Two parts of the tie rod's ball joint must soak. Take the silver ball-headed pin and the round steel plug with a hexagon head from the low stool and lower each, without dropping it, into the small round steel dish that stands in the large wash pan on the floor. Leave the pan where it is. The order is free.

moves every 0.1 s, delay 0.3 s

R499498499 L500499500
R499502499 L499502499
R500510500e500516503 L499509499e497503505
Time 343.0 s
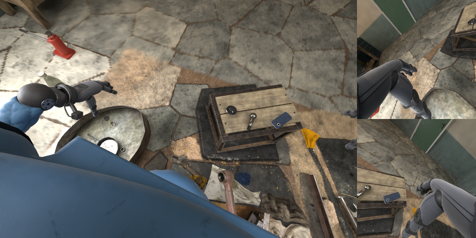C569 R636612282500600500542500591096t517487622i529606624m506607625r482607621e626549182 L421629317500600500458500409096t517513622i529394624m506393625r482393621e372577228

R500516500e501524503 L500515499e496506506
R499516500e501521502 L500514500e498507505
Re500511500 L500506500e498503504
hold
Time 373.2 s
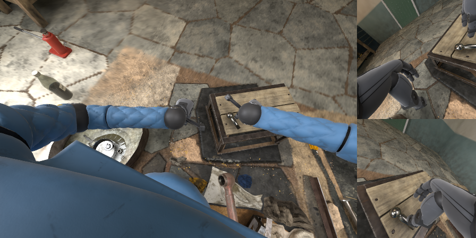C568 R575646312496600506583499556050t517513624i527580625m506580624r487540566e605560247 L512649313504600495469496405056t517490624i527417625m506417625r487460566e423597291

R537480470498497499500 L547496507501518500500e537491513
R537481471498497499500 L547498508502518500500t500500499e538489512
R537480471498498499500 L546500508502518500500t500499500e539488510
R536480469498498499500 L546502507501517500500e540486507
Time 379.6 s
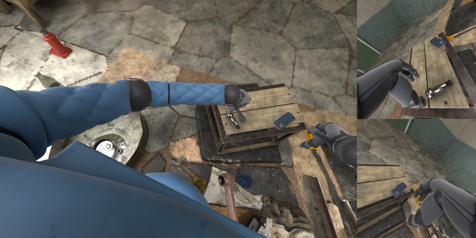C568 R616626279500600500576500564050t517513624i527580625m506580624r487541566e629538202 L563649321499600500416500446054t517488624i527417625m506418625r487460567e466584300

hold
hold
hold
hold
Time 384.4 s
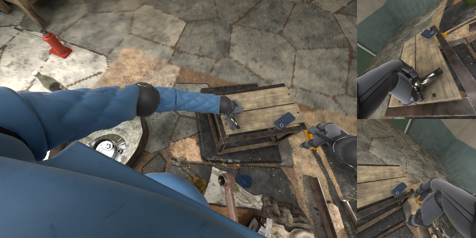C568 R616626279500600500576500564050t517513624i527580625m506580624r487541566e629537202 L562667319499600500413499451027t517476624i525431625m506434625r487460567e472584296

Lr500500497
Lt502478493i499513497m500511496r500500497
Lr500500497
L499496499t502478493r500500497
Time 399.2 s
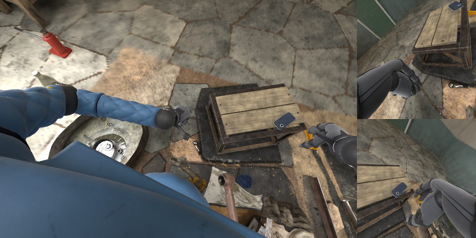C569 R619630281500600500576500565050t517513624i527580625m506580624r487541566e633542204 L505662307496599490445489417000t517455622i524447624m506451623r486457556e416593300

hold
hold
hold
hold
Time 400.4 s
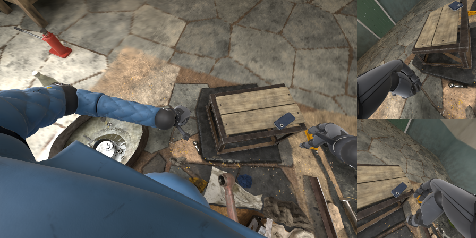C569 R619630281500600500576500565050t517513624i527580625m506580624r487541566e633542204 L505662307496599490445489417000t517455622i524447624m506451623r486457556e416593300

hold
hold
hold
hold
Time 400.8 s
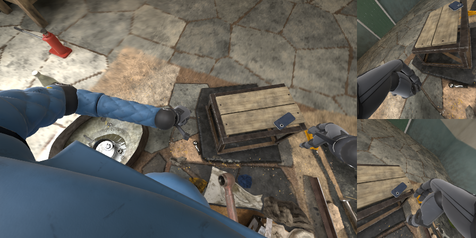C569 R619630281500600500576500565050t517513624i527580625m506580624r487541566e633542204 L505662307496599490445489417000t517455622i524447624m506451623r486457556e416593300

hold
hold
hold
hold
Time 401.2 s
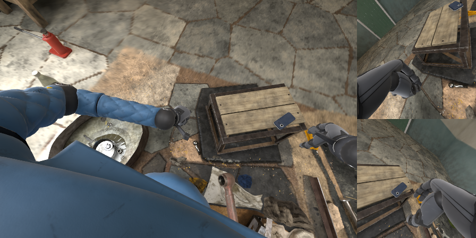C569 R619630281500600500576500565050t517513624i527580625m506580624r487541566e633542204 L505662307496599490445489417000t517455622i524447624m506451623r486457556e416593300

hold
hold
hold
hold
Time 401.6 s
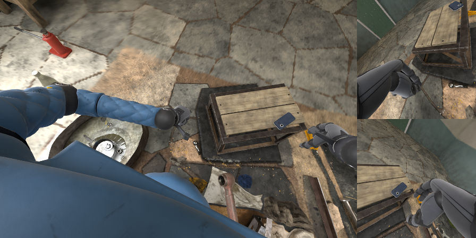C569 R619630281500600500576500565050t517513624i527580625m506580624r487541566e633542204 L505662307496599490445489417000t517455622i524447624m506451623r486457556e416593300

hold
hold
hold
hold
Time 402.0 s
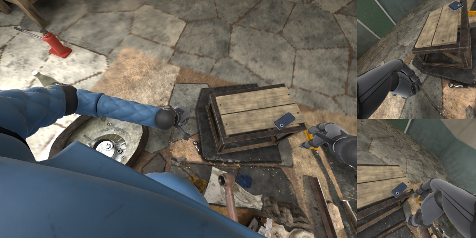C569 R619630281500600500576500565050t517513624i527580625m506580624r487541566e633542204 L505662307496599490445489417000t517455622i524447624m506451623r486457556e416593300

hold
hold
hold
hold
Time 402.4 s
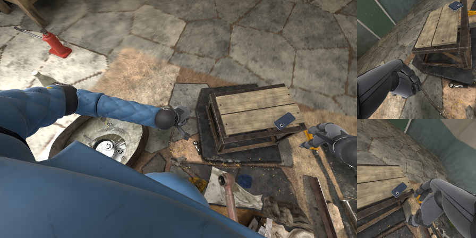C569 R619630281500600500576500565050t517513624i527580625m506580624r487541566e633542204 L505662307496599490445489417000t517455622i524447624m506451623r486457556e416593300

hold
hold
hold
hold
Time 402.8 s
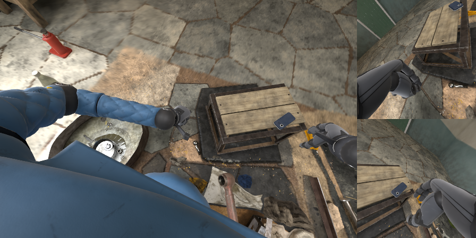C569 R619630281500600500576500565050t517513624i527580625m506580624r487541566e633542204 L505662307496599490445489417000t517455622i524447624m506451623r486457556e416593300

hold
hold
hold
hold
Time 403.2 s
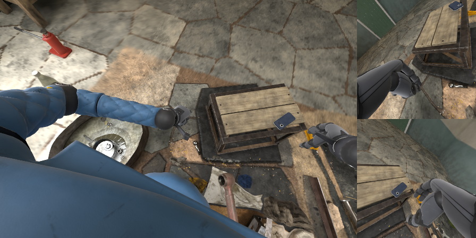C569 R619630281500600500576500565050t517513624i527580625m506580624r487541566e633542204 L505662307496599490445489417000t517455622i524447624m506451623r486457556e416593300

hold
hold
hold
hold
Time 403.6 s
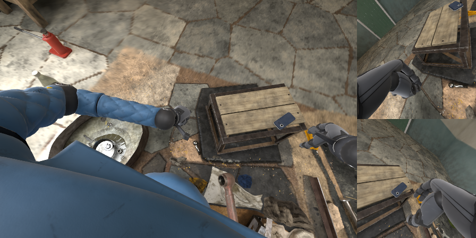C569 R619630281500600500576500565050t517513624i527580625m506580624r487541566e633542204 L505662307496599490445489417000t517455622i524447624m506451623r486457556e416593300

hold
hold
hold
hold
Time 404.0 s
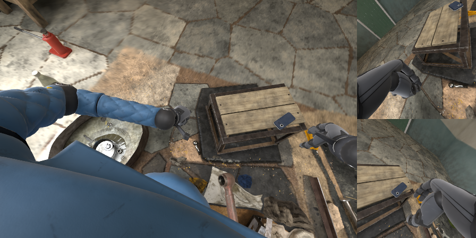C569 R619630281500600500576500565050t517513624i527580625m506580624r487541566e633542204 L505662307496599490445489417000t517455622i524447624m506451623r486457556e416593300

hold
hold
hold
hold
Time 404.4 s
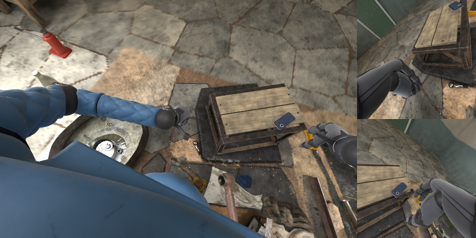C569 R619630281500600500576500565050t517513624i527580625m506580624r487541566e633542204 L505662307496599490445489417000t517455622i524447624m506451623r486457556e416593300

hold
hold
hold
hold
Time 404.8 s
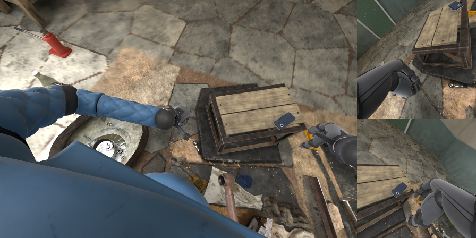C569 R619630281500600500576500565050t517513624i527580625m506580624r487541566e633542204 L505662307496599490445489417000t517455622i524447624m506451623r486457556e416593300

hold
hold
hold
hold
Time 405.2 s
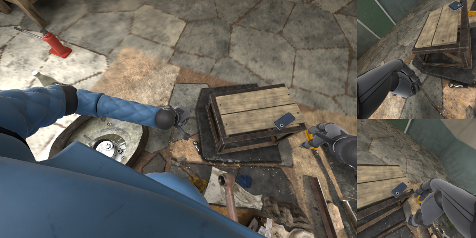C569 R619630281500600500576500565050t517513624i527580625m506580624r487541566e633542204 L505662307496599490445489417000t517455622i524447624m506451623r486457556e416593300

hold
hold
hold
hold
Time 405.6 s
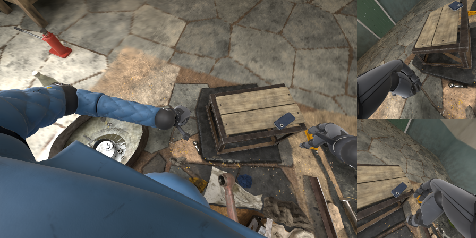C569 R619630281500600500576500565050t517513624i527580625m506580624r487541566e633542204 L505662307496599490445489417000t517455622i524447624m506451623r486457556e416593300

hold
hold
hold
hold
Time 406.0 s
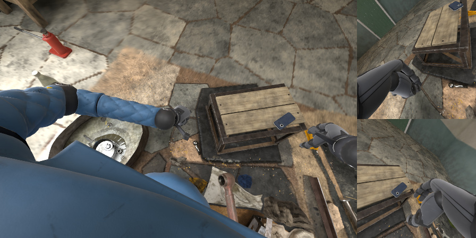C569 R619630281500600500576500565050t517513624i527580625m506580624r487541566e633542204 L505662307496599490445489417000t517455622i524447624m506451623r486457556e416593300

hold
hold
hold
hold
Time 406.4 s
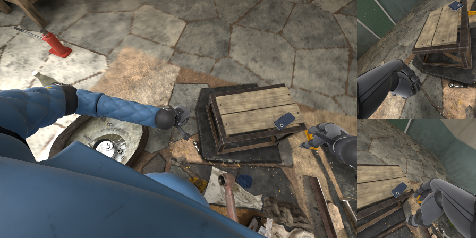C569 R619630281500600500576500565050t517513624i527580625m506580624r487541566e633542204 L505662307496599490445489417000t517455622i524447624m506451623r486457556e416593300

hold
hold
hold
Lt502483492i499510496m500507496
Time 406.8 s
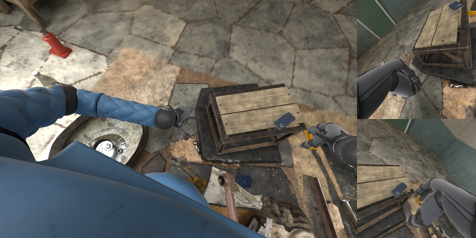C569 R619630281500600500576500565050t517513624i527580625m506580624r487541566e633542204 L505662307496599490445489417000t517455622i524447624m506451623r486457556e416593300

Lt508480491i500502499
Lt525471485i503470503m500485506r501505509
Lt537463477i506435492m500447507r500495543
Lt537461468i508426477m500412493r497452562
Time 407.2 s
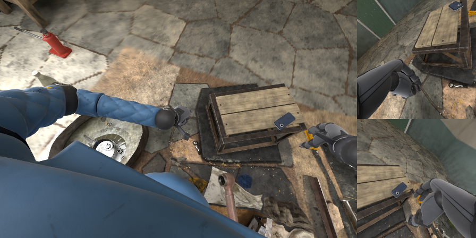C569 R619630281500600500576500565050t517513624i527580625m506580624r487541566e633542204 L505662307496599490445489417000t517455622i524446625m506451623r486457556e416593300

Lt519468466i506442471m500414474r491397532
Lt508477473i503471478r491402499
Lt495485484
Lt498494494i501496495m500494493
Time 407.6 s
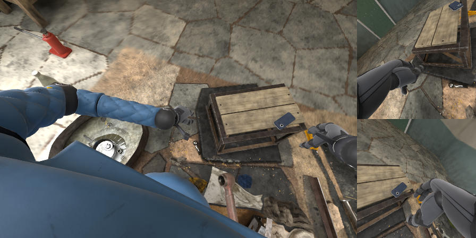C569 R619630281500600500576500565050t517513624i527580625m506580624r487541566e633542204 L505662307496599490445489417026t562412591i532369609m506370621r484415621e416593300

Lt496497498m500497496r500496496
hold
Lt498499499m500499499r500499499
hold
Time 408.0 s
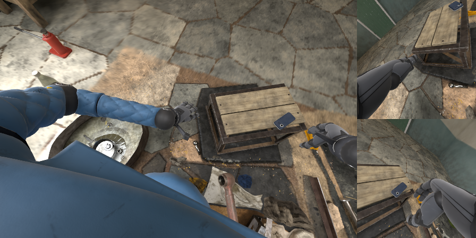C569 R619630281500600500576500565050t517513624i527580625m506580624r487541566e633542204 L505662307496599490445489417028t560398575i533358597m506348603r478357598e416593300

hold
hold
hold
hold
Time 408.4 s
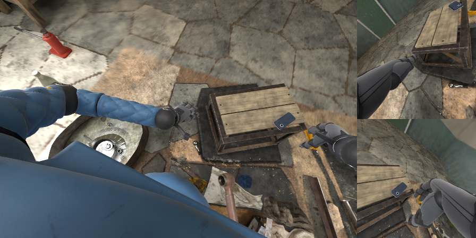C569 R619630281500600500576500565050t517513624i527580625m506580624r487541566e633542204 L505662307496599490445489417028t558397574i533358597m506347601r478356597e416593300

hold
hold
hold
hold
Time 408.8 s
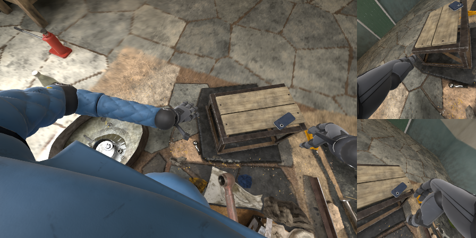C569 R619630281500600500576500565050t517513624i527580625m506580624r487541566e633542204 L505662307496599490445489417028t558397574i533358597m506347602r478356597e416593300

hold
hold
hold
hold
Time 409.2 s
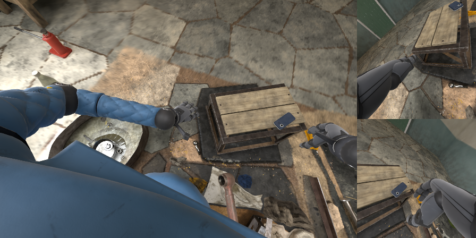C569 R619630281500600500576500565050t517513624i527580625m506580624r487541566e633542204 L505662307496599490445489417028t558397574i533358597m506347602r478356597e416593300

hold
hold
hold
hold
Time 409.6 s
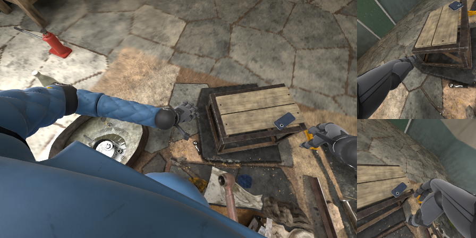C569 R619630281500600500576500565050t517513624i527580625m506580624r487541566e633542204 L505662307496599490445489417028t558397574i533358597m506347602r478356597e416593300

hold
hold
hold
hold
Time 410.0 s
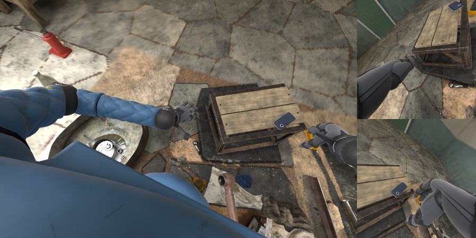C569 R619630281500600500576500565050t517513624i527580625m506580624r487541566e633542204 L505662307496599490445489417028t558397574i533358597m506347602r478356597e416593300

hold
hold
hold
hold
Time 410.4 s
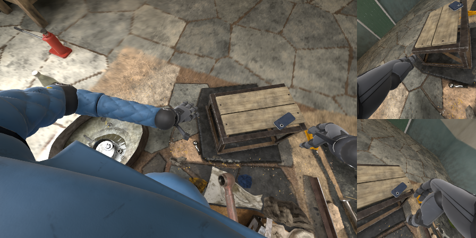C569 R619630281500600500576500565050t517513624i527580625m506580624r487541566e633542204 L505662307496599490445489417028t558397574i533358597m506347602r478356597e416593300

hold
hold
hold
hold
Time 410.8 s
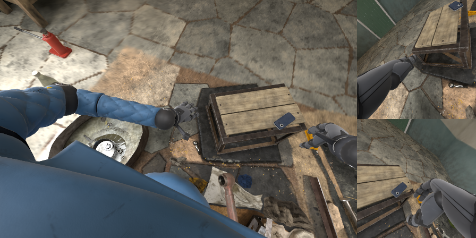C569 R619630281500600500576500565050t517513624i527580625m506580624r487541566e633542204 L505662307496599490445489417028t558397574i533358597m506347602r478356597e416593300

hold
hold
hold
hold
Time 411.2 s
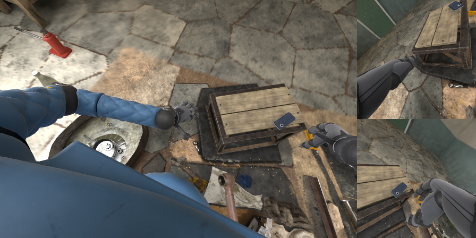C569 R619630281500600500576500565050t517513624i527580625m506580624r487541566e633542204 L505662307496599490445489417028t558397574i533358597m506347602r478356597e416593300

hold
hold
hold
L499506495499503501500
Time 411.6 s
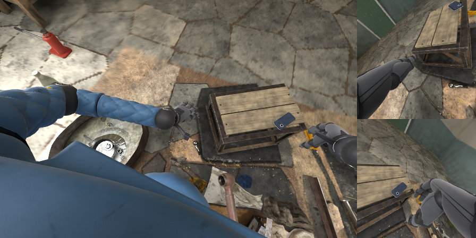C569 R619630281500600500576500565050t517513624i527580625m506580624r487541566e633542204 L505662307496599490445489417028t558397574i533358597m506347602r478356597e416593300

L499515490498506502500
L500526484497509504500
L500534480496511506500
L500539477495513506500e518507497
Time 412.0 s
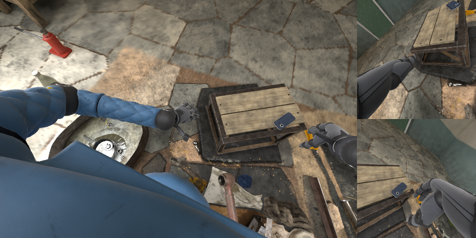C569 R619630281500600500576500565050t517513624i527580625m506580624r487541566e633542204 L504665305493599488442487420028t558397574i533358597m506347602r478356597e417594299

L500540475495515506500e521507497
L499539475495515506500e522509495
L498539475495514506500e523510492
L499539479495512505500e526510490
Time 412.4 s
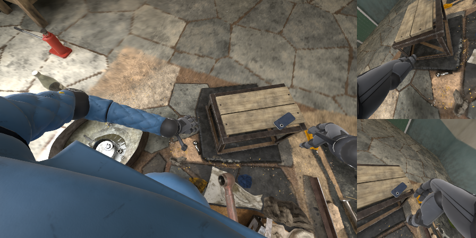C569 R619630281500600500576500565050t517513624i527580625m506580624r487541566e633542204 L504682295481597484429475434028t558397574i533358597m506347602r478356597e425597298

L501538484496510504500e528509488
L503533490498507503500e527508488
L504528494499504502500
L505526497499503501500
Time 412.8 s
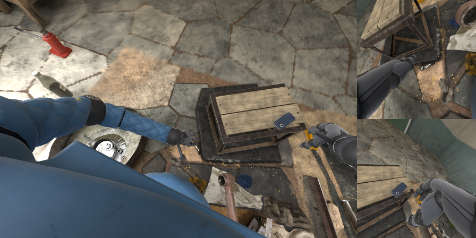C569 R619630281500600500576500565050t517513624i527580625m506580624r487541566e633542204 L504700286469593481420464451028t558397574i533358597m506347602r478356597e435601293

L505524498499502500500
L505520500500501500500
L505516501
L504508501
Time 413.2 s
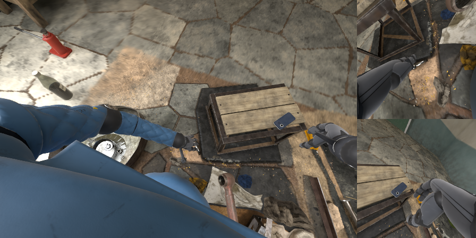C569 R619630281500600500576500565050t517513624i527580625m506580624r487541566e633542204 L506713284466592481419461457028t558397574i533358597m506347602r478356597e447604287

hold
hold
hold
hold
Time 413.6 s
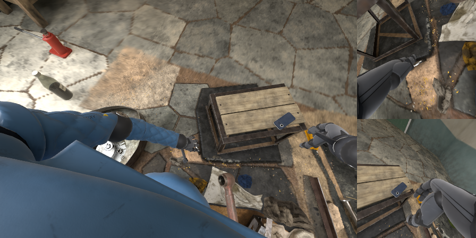C569 R619630281500600500576500565050t517513624i527580625m506580624r487541566e633542204 L507718285466592482419461457028t558397574i533358597m506347602r478356597e453605284

hold
hold
hold
hold
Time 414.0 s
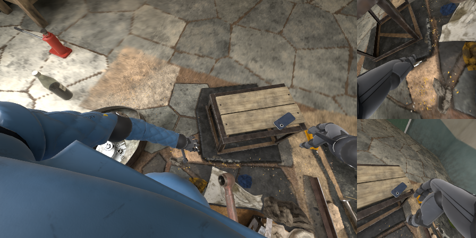C569 R619630281500600500576500565050t517513624i527580625m506580624r487541566e633542204 L507718285466592482419461457028t558397574i533358597m506347602r478356597e452605284

hold
hold
hold
hold
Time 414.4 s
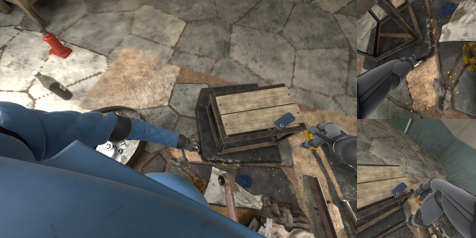C569 R619630281500600500576500565050t517513624i527580625m506580624r487541566e633542204 L507718285466592482419461457028t558397574i533358597m506347602r478356597e452605284

hold
hold
hold
hold
